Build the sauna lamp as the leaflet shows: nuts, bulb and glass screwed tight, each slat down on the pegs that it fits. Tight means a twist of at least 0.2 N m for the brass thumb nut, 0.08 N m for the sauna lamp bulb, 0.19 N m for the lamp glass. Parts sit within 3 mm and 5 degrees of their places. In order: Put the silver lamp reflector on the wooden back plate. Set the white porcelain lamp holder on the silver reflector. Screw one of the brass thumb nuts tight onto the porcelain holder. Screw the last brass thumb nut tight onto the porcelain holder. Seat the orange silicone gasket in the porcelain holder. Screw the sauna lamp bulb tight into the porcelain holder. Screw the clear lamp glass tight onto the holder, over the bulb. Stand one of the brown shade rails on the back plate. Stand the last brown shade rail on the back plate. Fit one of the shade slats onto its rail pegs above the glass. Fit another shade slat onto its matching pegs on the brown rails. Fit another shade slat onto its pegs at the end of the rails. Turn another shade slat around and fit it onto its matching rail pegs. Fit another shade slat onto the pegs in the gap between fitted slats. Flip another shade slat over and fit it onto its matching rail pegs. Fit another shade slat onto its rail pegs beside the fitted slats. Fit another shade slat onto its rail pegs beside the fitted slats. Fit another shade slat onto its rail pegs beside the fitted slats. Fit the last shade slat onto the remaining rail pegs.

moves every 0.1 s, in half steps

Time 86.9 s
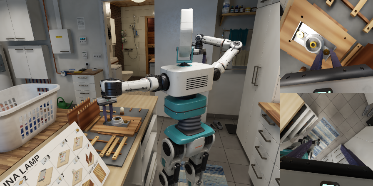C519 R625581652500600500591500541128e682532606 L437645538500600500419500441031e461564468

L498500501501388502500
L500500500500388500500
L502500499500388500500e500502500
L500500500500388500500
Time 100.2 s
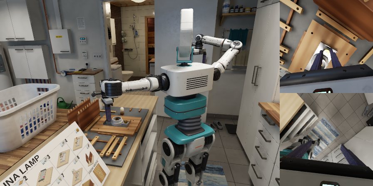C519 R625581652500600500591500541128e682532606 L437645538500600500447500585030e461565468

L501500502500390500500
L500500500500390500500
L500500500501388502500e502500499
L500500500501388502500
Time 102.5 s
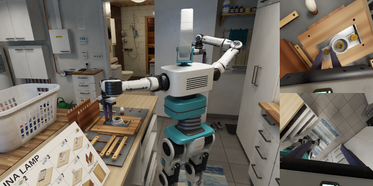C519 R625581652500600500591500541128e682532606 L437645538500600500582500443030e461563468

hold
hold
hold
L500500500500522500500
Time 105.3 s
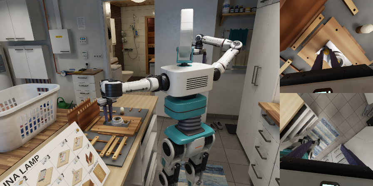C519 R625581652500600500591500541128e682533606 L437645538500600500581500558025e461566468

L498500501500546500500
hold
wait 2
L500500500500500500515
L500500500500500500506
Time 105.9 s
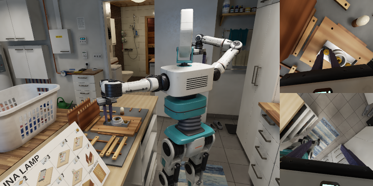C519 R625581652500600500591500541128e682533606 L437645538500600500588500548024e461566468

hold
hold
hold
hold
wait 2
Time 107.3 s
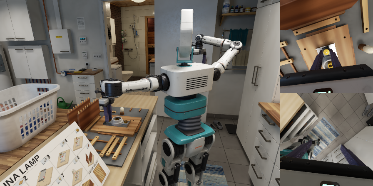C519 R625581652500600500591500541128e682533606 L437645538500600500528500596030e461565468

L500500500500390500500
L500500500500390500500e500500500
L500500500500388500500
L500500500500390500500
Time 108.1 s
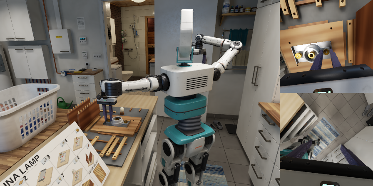C519 R625581652500600500591500541128e682533606 L437645538500600500401500514030e461564468

L500500500501390502500
L500500500501390502500
L500500500500388500500e500500500
L500500500500388500500
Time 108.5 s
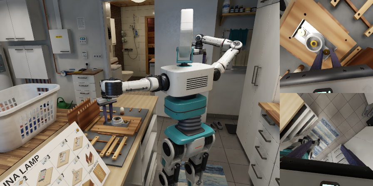C519 R625581652500600500591500541128e682533606 L437645538500600500425500434030e461564468

L500500500500390500500
L500500500500390500500e498502501
L500500500500390500500
L500500500500390500500
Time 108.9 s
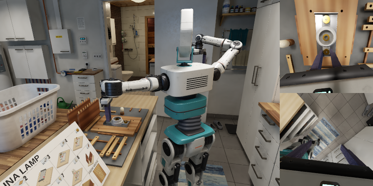C519 R625581652500600500591500541128e682532606 L437645538500600500500500400030e461564468

L500500500500388500500
L500500500500388500500e500502500
L500500500500398500500
L500500500500438500500
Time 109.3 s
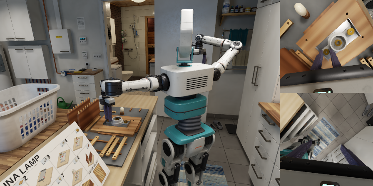C519 R625581652500600500591500541128e682533606 L437645538500600500574500433030e461564468

L500500500500480500500
hold
L500500500500500500500
hold
L500500500500500500485
hold
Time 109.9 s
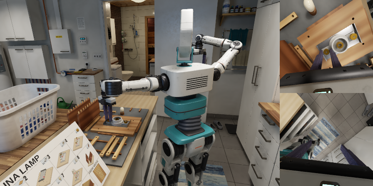C519 R625581652500600500591500541128e682533606 L437645538500600500580500440030e461563468

hold
hold
hold
L500500500500530500500
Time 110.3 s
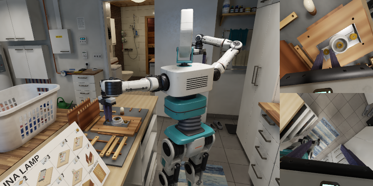C519 R625581652500600500591500541128e682533606 L437645538500600500578500438026e461563468

L500500500500576500500
L500500500500602500500e499506498
L500500500500608500500
L500500500500608500500
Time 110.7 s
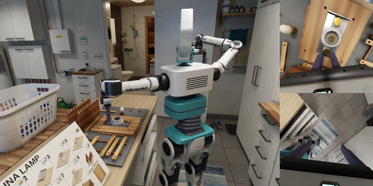C519 R625581652500600500591500541128e682532606 L437645538500600500513500401026e461564468

L500500500500608500500
L500500500500610500500e500504500
L500500500500610500500
L500500500500610500500
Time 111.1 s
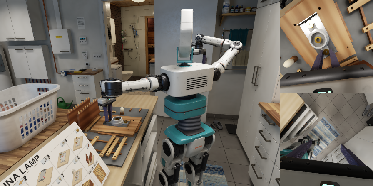C519 R625581652500600500591500541128e682533606 L437645538500600500434500425026e461564468

L500500500500610500500e500504497
L500500500500608500500
L500500500500610500500
L500500500500610500500e500502500
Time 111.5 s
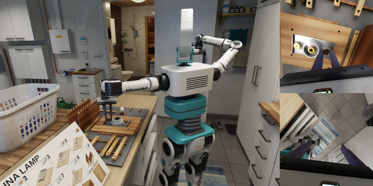C519 R625581652500600500591500541128e682532606 L437645538500600500400500499026e461564468

L499500498500608500500
L499500498500610500500
L499500498498610501500e498504501
L499500498498610501500
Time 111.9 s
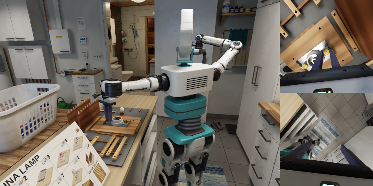C519 R625581652500600500591500541128e682533606 L437645538500600500433500574026e461565468

L499500498500610500500
L499500498500608500500e500502500
L499500498500608500500
L497500500500610500500
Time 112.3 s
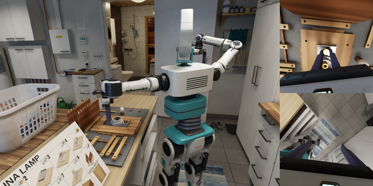C519 R625581652500600500591500541128e682532606 L437645538500600500511500599026e461565468

L497500500500610500500e498506501
L498500501501580502500
L498500501501536502500
hold
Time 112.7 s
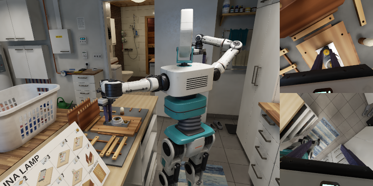C519 R625581652500600500591500541128e682533606 L437645538500600500554500584026e461566468

hold
L502500499500502500514
L502500499500502500505
hold
L500500500
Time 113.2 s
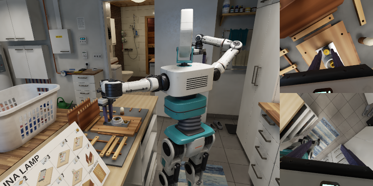C519 R625581652500600500591500541128e682533606 L437645538500600500555500584040e461565468

hold
hold
hold
hold
L500488500
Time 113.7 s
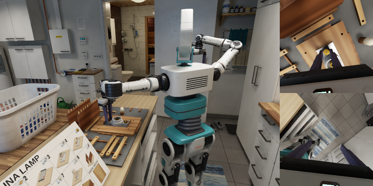C519 R625581652500600500591500541128e682533606 L437645538500600500555500584031e461566468

L499474496500498500505
L492458483500494500500
L481450469500484500509
L466466443500466500500
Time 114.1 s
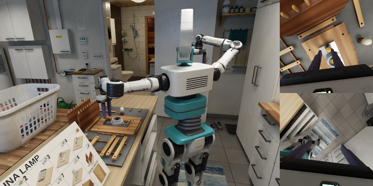C519 R625581652500600500591500541128e682533606 L435637534500600500550500587040e464564465

L454490419499450498507e538490468
L447504407499444498500e538492470
L442508403500442500507e535494473
L442508403498442501500e528494481
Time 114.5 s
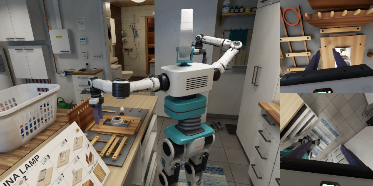C519 R625581652500600500591500541128e682532606 L423636515501600501510499599054e473563458

L440510404498442501508e519496488
L432512411498440501500e502502499
L423512421498438501513e483506511
L411516438498440501500
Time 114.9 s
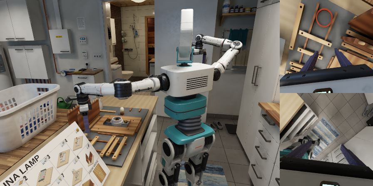C519 R625581652500600500591500541128e682533606 L408639494501600501464500593075e473563458

L400518454498444501514
L393520474498448501500
L393522490498452501509
L402522501497460502500
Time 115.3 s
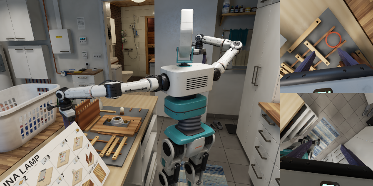C519 R625581652500600500591500541128e682533606 L386643487501600501429500571098e458567472

L419524507498468504500
L451526508498482504500
L479524506
L494514502498500501500
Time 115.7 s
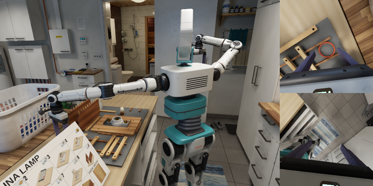C519 R625581652500600500591500541128e682533606 L374648488500600500419500559098e449573485

hold
hold
L498500501
hold
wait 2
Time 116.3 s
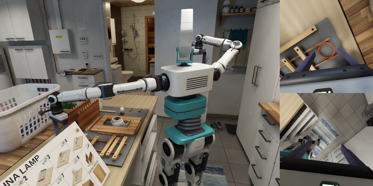C519 R625581652500600500591500541128e682533606 L374649488500600500419500559098e448573485

L500504503
L500508503
L498512501
L499518498
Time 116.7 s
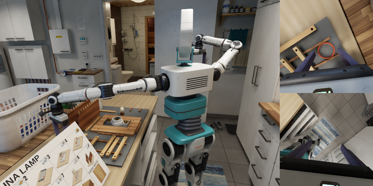C519 R625581652500600500591500541128e682533606 L374651488500600500419500559098e448574486

L500520500
L501518502
L500512500
hold
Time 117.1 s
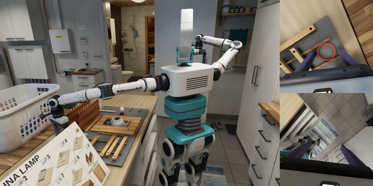C519 R625581652500600500591500541128e682533606 L374654488500600500419500559098e448574487

L500500500
L500500500500500500476
hold
L500500500
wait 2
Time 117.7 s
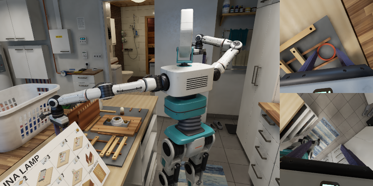C519 R625581652500600500591500541128e682533606 L374654488500600500419500559080e448574487

hold
hold
L500500500500500500493
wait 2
L501488502
L504474502
L517456505503502500500
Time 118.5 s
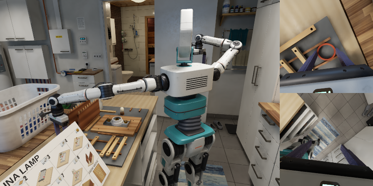C519 R625581652500600500591500541128e682533606 L374651488500600499419501559080e448573486

L535438508503504500500e532478444
L561448513500508500500
L580470514502512499504
L595482514500514497500
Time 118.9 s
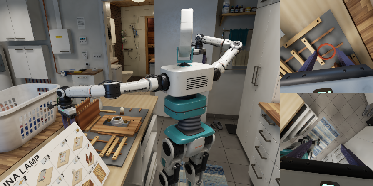C519 R625581652500600500591500541128e682532606 L388641491499600500424499565080e459567470

L606486519500516497500
L611486522502516496500e570480443
L613488521502516496500e567486450
L610488523502516496500e568484457
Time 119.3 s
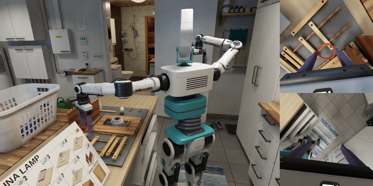C519 R625581652500600500591500541128e682532606 L413638496499600499433499574080e475562457

L609488529502516496500e560486466
L605488540500516497500e550488476
L599490552500516497500e536490484
L589494565500516497500e512496496
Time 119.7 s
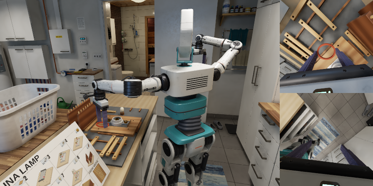C519 R626581652500600500591500541128e682533606 L435635506498600499442500582079e487559451

L579494578500516497504e487498505
L566496591502516496500
L554500598502514496500
L542508589500512497500
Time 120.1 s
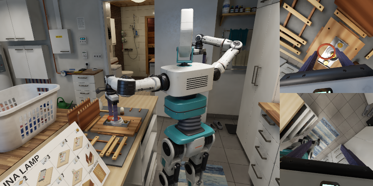C519 R625581652500600500591500541128e682532606 L449635526499600499452500588079e479559455

L530514573502510499500
L518520549
L509524521
L504518505
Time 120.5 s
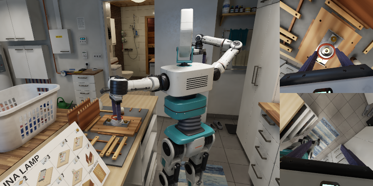C519 R625581652500600500591500541128e682532606 L452639534500600500455500589079e469560462

L500506500500502500500
hold
L500500500500500500500
L500500500
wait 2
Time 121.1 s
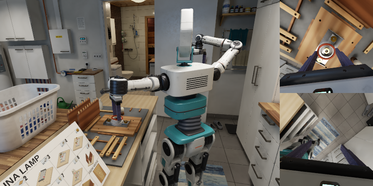C519 R625581652500600500591500541128e682532606 L452640534500600500455500589079e469560462

L500494500
L500490500
hold
hold
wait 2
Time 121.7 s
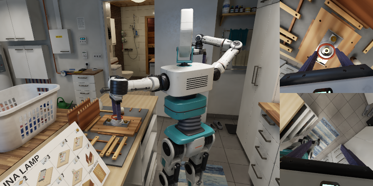C519 R625581652500600500591500541128e682532606 L452638534500600500455500589079e469560462

hold
hold
hold
L500498500
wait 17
L500502500503500495500
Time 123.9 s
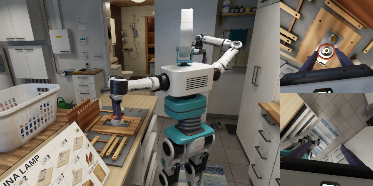C519 R625581652500600500591500541128e682532606 L452638534500600500455500589079e469560462

L497504500506500488500
L497504500507500487500e505510493
L500504500507500487500
L500504500507500487500
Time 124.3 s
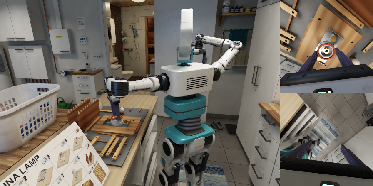C519 R625581652500600500591500541128e682532606 L452639534510599505455500589079e470562460

L499502498506500488500
hold
L500500500
L498500501500500500500
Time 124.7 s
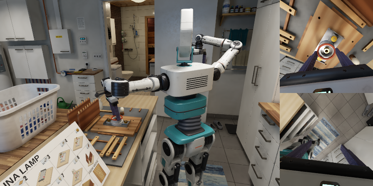C519 R625581652500600500591500541128e682532606 L452639534515599508455500589079e471562460

hold
hold
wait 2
L501502502
L501504502
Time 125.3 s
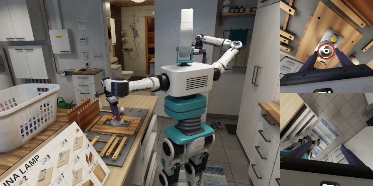C519 R625581652500600500591500541128e682532606 L452639534515599508455500589079e470562460

L501508502
L500514500
L502518499
L502518499
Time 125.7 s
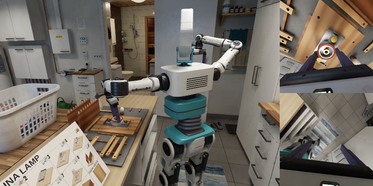C519 R625581652500600500591500541128e682532606 L452642534515599508455500589079e470562461

L500516500
L500514500
L500508500
hold
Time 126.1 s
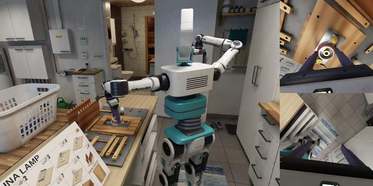C519 R626581652500600500591500541128e682532606 L452645534515599508455499589079e470562461

L500504500499500498500
hold
L500504500499500498514
hold
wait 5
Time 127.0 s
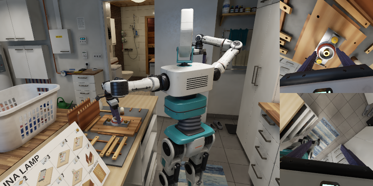C519 R626581652500600500591500541128e682532606 L452645534515598508455499589093e469562461

hold
hold
hold
L499488498
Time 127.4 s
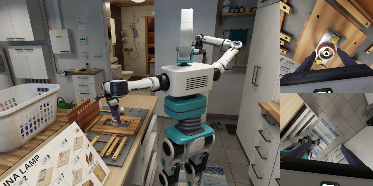C519 R625581652500600500591500541128e682532606 L452645534516598508455500589093e469562461

L500474500500500500503
L501456507498498504500
L501446514495490507488
L503458530491460505500e476506519
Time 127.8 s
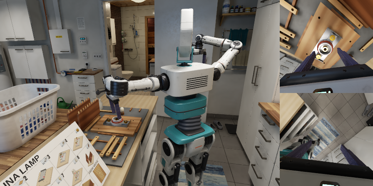C519 R625581652500600500591500541128e682532606 L452635537512599506448501586096e469561461

L503474546487428503475e459508535
L503486559487412503500e449510545
L506494566488406504485
L509496569491404505500
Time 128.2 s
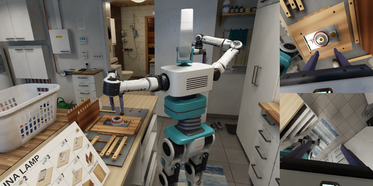C519 R625581652500600500591500541128e682532606 L453632550506600502406505534066e458564472

L507498568492404506495
L506500566495404507500
L507500568495404507494
L509500569498406504500
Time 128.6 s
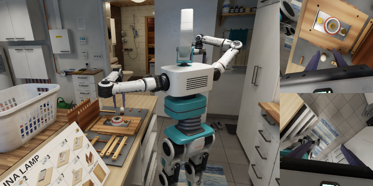C519 R625581652500600500591500541128e682532606 L455632565501600500408501462055e447572489

L509502569500408503497
L508504555500418500500
L506508543500434500500
L503516526501462502500
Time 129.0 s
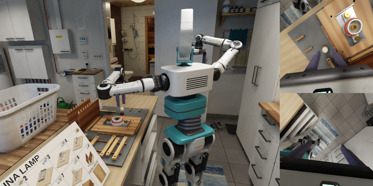C519 R625581652500600500591500541128e682532606 L456633577500600500442500418052e442580504

L501520512
L502514503500498500500
hold
L500500500
hold
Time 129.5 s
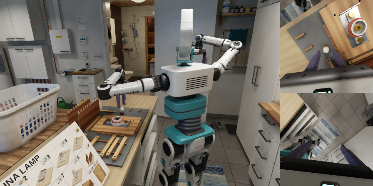C519 R625581652500600500591500541128e682532606 L456636578500600500444500417052e442581505

hold
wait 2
L501504502
L500506503
L500512503
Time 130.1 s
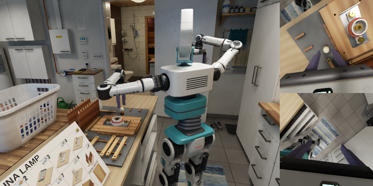C519 R625581652500600500591500541128e682533606 L456637578500600500444500417052e442581506

L500520500
L500534500
L500542500
L500536500
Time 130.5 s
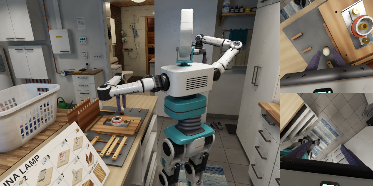C519 R625581652500600500591500541128e682533606 L457644578500600500444500417052e442582505

L500524500
L500512500
hold
hold
L500498500502500499476
